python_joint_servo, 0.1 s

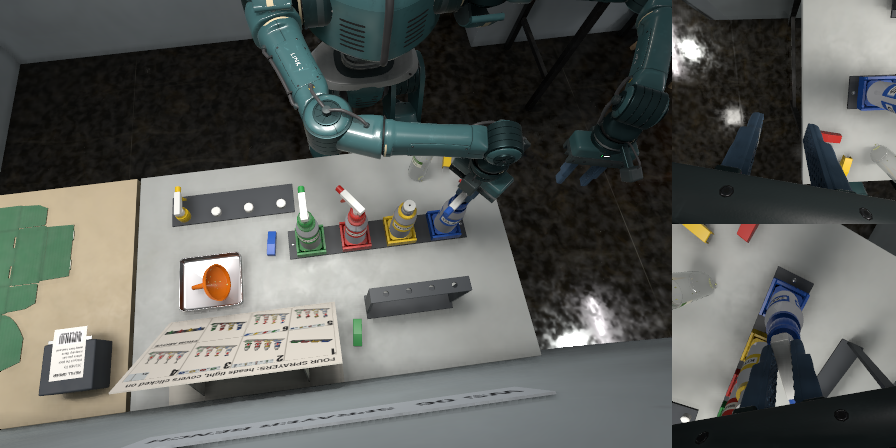R joints 87 -14 -87 65 -94 93 -50, 427 151 225, -1 -1 -100, 79 61 -1, 15. L joints 105 76 -103 109 -89 82 18, 434 374 254, 14 -4 -99, -26 -97 0, 40. Torso joints 443. Base. Camera 749 -167 1021, -34 3 -94, 13 99 -1
right.servo_j([1.516, -0.236, -1.516, 1.129, -1.643, 1.617, -0.870])
right.gripper.move(0.015)
left.servo_j([1.826, 1.328, -1.795, 1.898, -1.548, 1.439, 0.307])
left.gripper.move(0.040)
torso.move(0.443)
base.move(0.000, 0.000, 0.000)

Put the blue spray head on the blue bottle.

right.servo_j([1.510, -0.227, -1.516, 1.146, -1.655, 1.606, -0.617])
right.gripper.move(0.009)
left.servo_j([1.826, 1.327, -1.795, 1.896, -1.548, 1.439, 0.307])
